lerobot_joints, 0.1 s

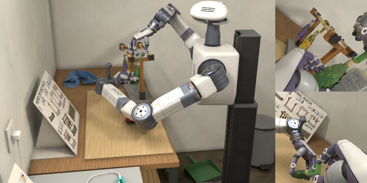R joints 135 53 -93 135 91 -81 78, 402 -129 321, 11 6 -99, 98 13 12, 25, tips 15 27 125, 21 58 125, 4 76 126, -13 77 122, -27 79 109. L joints 61 11 -60 74 136 -75 10, 423 -121 196, -95 -30 -12, -31 95 0, 42, tips 17 -13 125, 20 -69 125, 4 -70 124, -13 -87 121, -28 -89 109. Torso joints 606. Base. Camera 336 1700 827, 4 -93 -37, -100 -4 -2
{"right_j1.pos": 135.2, "right_j2.pos": 52.7, "right_j3.pos": -92.6, "right_j4.pos": 134.8, "right_j5.pos": 91.0, "right_j6.pos": -81.2, "right_j7.pos": 78.3, "right_grip.pos": 27, "right_thumb_x.pos": 15.2, "right_thumb_y.pos": 26.7, "right_thumb_z.pos": 124.8, "right_index_x.pos": 21.4, "right_index_y.pos": 58.3, "right_index_z.pos": 125.3, "right_middle_x.pos": 3.5, "right_middle_y.pos": 76.2, "right_middle_z.pos": 125.5, "right_ring_x.pos": -12.9, "right_ring_y.pos": 77.2, "right_ring_z.pos": 122.1, "right_little_x.pos": -27.3, "right_little_y.pos": 78.5, "right_little_z.pos": 109.4, "left_j1.pos": 60.6, "left_j2.pos": 11.5, "left_j3.pos": -60.4, "left_j4.pos": 74.4, "left_j5.pos": 136.5, "left_j6.pos": -74.9, "left_j7.pos": 9.6, "left_grip.pos": 44, "left_thumb_x.pos": 17.1, "left_thumb_y.pos": -12.7, "left_thumb_z.pos": 125.3, "left_index_x.pos": 20.4, "left_index_y.pos": -69.3, "left_index_z.pos": 124.6, "left_middle_x.pos": 4.1, "left_middle_y.pos": -70.4, "left_middle_z.pos": 124.2, "left_ring_x.pos": -12.5, "left_ring_y.pos": -87.5, "left_ring_z.pos": 121.4, "left_little_x.pos": -27.7, "left_little_y.pos": -89.4, "left_little_z.pos": 108.8, "t1.pos": 606.4, "forward.pos": 0.0, "left.pos": 0.0, "turn_left.pos": 0.0}

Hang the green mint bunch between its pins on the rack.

{"right_j1.pos": 135.3, "right_j2.pos": 52.7, "right_j3.pos": -92.6, "right_j4.pos": 134.8, "right_j5.pos": 91.0, "right_j6.pos": -81.2, "right_j7.pos": 78.3, "right_grip.pos": 11, "right_thumb_x.pos": 17.3, "right_thumb_y.pos": 42.5, "right_thumb_z.pos": 121.0, "right_index_x.pos": 20.8, "right_index_y.pos": 45.9, "right_index_z.pos": 120.5, "right_middle_x.pos": 3.5, "right_middle_y.pos": 76.8, "right_middle_z.pos": 125.5, "right_ring_x.pos": -13.0, "right_ring_y.pos": 77.9, "right_ring_z.pos": 122.1, "right_little_x.pos": -27.5, "right_little_y.pos": 78.6, "right_little_z.pos": 108.7, "left_j1.pos": 60.6, "left_j2.pos": 11.5, "left_j3.pos": -60.4, "left_j4.pos": 74.4, "left_j5.pos": 136.5, "left_j6.pos": -74.9, "left_j7.pos": 9.6, "left_grip.pos": 30, "left_thumb_x.pos": 17.1, "left_thumb_y.pos": -16.2, "left_thumb_z.pos": 125.3, "left_index_x.pos": 20.4, "left_index_y.pos": -70.8, "left_index_z.pos": 125.1, "left_middle_x.pos": 4.1, "left_middle_y.pos": -71.4, "left_middle_z.pos": 125.2, "left_ring_x.pos": -12.5, "left_ring_y.pos": -87.5, "left_ring_z.pos": 121.5, "left_little_x.pos": -27.7, "left_little_y.pos": -89.5, "left_little_z.pos": 108.8, "t1.pos": 606.5, "forward.pos": 0.0, "left.pos": 0.1, "turn_left.pos": 0.0}
